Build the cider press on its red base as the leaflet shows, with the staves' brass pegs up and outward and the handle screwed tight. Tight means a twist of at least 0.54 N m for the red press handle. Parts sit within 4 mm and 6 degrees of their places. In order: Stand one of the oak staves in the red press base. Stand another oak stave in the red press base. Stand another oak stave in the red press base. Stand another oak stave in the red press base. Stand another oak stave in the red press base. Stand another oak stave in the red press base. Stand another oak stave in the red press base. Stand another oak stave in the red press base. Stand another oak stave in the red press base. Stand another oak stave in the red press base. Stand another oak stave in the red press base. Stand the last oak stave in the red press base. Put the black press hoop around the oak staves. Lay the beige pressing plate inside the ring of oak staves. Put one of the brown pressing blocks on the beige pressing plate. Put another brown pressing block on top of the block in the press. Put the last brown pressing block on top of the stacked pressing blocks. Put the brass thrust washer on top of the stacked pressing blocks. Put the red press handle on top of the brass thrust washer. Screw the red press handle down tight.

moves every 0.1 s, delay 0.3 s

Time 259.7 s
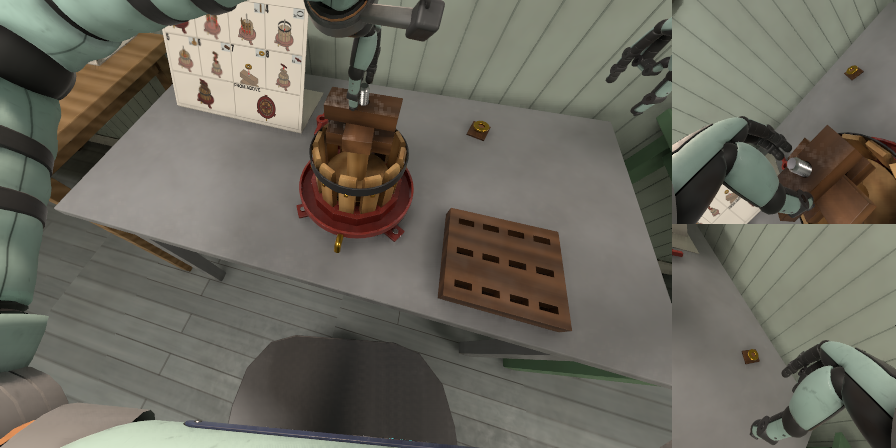C562 R598559339499600499510501599039t513503605i513575605m505536563e624522248 L502551335499600501470501405055t512495605i520427606m506428606e422524309

R499536544504518507500t500499500 L439488492501503504500e451504477
R499536544505518507500 L438488492500503504500e451505472
R499537543505518507500 L438489493500503504500
R499537542506518507500 L438489492500502504500
R498537541507518506500 L439489492500502504500
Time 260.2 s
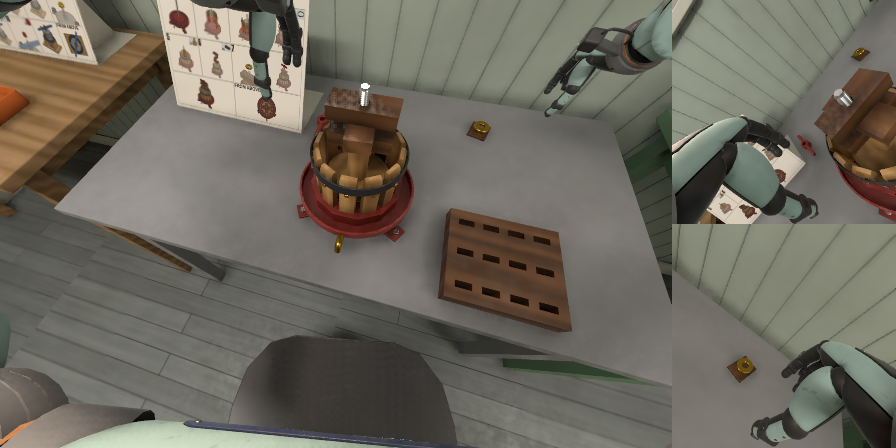C562 R598581364484599506543502590038t513505605i513573605m505537563e617532269 L472545332494600504465501406061t512497605i520424606m506425606e396525298

R498533537506516505500 L439488492501503504500
R499528532506514505500 L437488492501503504500
R500520524505511503500 L437487491501503504500
R500513516504507501500 L440487491501503504500
R500506507503504501500 L445488491501502503500
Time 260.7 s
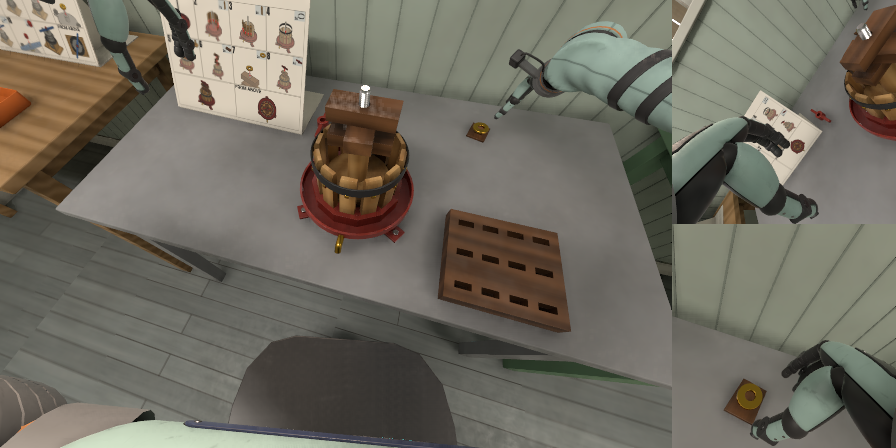C562 R597600386476595520568502574038t513505605i513573605m505537563e603546286 L438540329488599506460501409061t512497605i520424606m506425606e374525272

L452490492501502503500
L464492494
L476494496500501502500
R500499500 L488497498
hold
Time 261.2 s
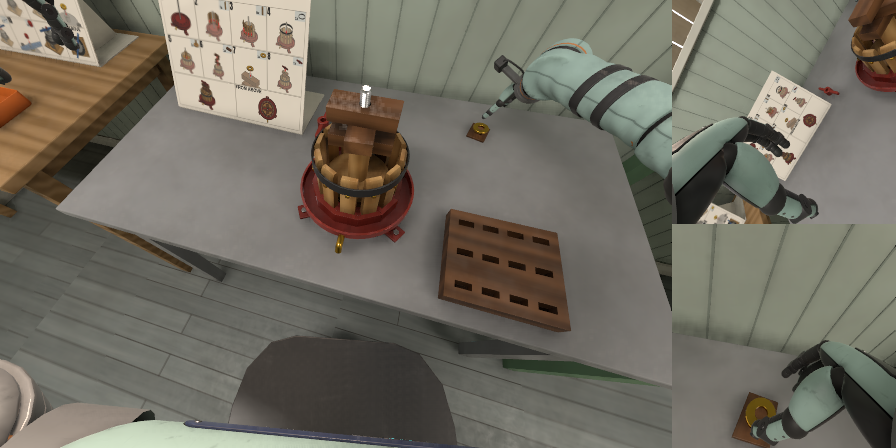C562 R597604392476594525572501569038t513505605i513573605m505537563e598550291 L409534326483598509455501410061t512497605i520424606m506425606e369514243

hold
hold
L500498498
hold
R501498498
hold
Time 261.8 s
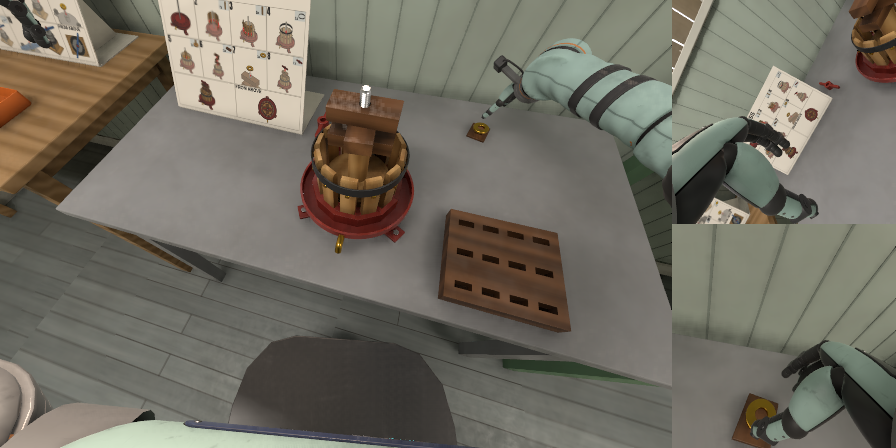C562 R597604392476594525572500569038t513505605i513573605m505537563e598550291 L408534326482598509455500411061t512497605i520424606m506425606e369513240

hold
hold
R501508499
R501519500500500499500
R501524500
R501524500
